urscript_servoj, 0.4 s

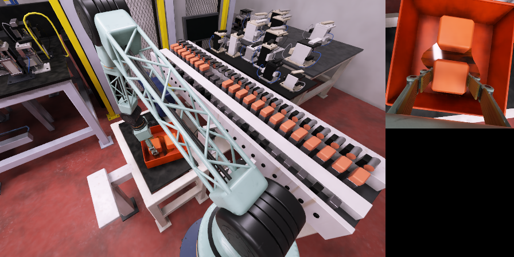R joints -6 62 108 -36 17 -34, 732 20 655, -5 -17 -98, -97 25 0, 102. Torso joints 155. Base. Camera 44 165 1582, 54 -38 -75, -57 -82 0
servoj([-0.1081, 1.0907, 1.8794, -0.6221, 0.2895, -0.6008])
rq_move(108)
set_torso([0.155])
set_base([0.000, 0.000, 0.0000])

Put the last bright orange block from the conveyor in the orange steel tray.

servoj([-0.1086, 1.0155, 1.9090, -0.5434, 0.3272, -0.6828])
rq_move(53)
set_base([0.000, 0.000, 0.0002])
